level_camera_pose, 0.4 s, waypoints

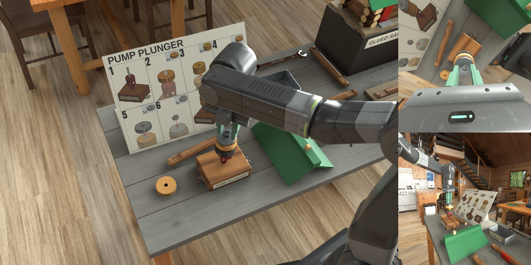R 75 761 573, 0 100 -1, 89 -1 -45, 27. Base. Camera 952, 0 80 60, 100 -1 0
R519690393500600499589499455027 B500500500

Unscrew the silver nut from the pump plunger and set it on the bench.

R519690393500600500524500403027
